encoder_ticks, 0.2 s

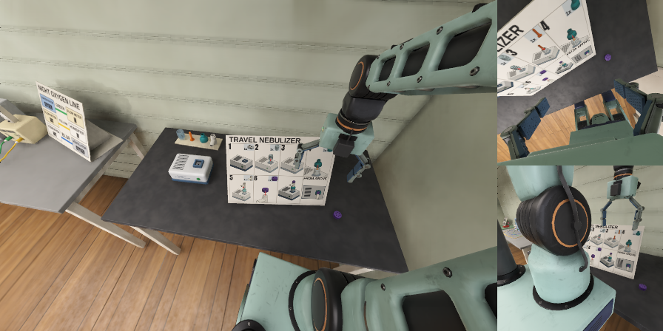R joints -6 -4 2 125 0 59 8, 351 46 284, 0 0 -100, 0 -100 0, 138. Torso joints 379. Base. Camera -8 157 708, 58 20 -79, 32 -95 0
1976,1998,2070,3474,2051,2720,2140,138,379,0,0,2048

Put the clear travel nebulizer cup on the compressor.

1976,1998,2071,3474,2050,2720,2142,138,379,-2,25,2078
